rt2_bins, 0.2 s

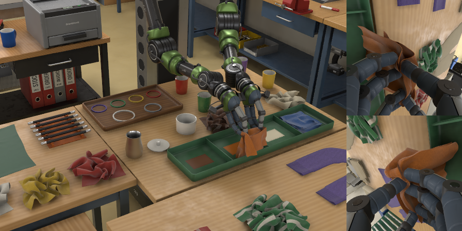R 810 -206 132, 70 8 -71, -71 16 -69, 0, tips 0 -5 145, 12 8 144, -12 7 147. L 810 -136 131, 70 -14 -70, 70 -7 71, 0, tips 0 3 144, 12 -17 144, -12 -9 147. Base. Camera 1860 -1159 1003, -73 46 -50, 52 85 1

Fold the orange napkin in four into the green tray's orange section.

0 130 129 121 128 122 129 255 128 128 128 128 128 128 128 128 128 130 128 122 129 123 127 255 128 128 128 128 128 128 128 128 128 128 128 128
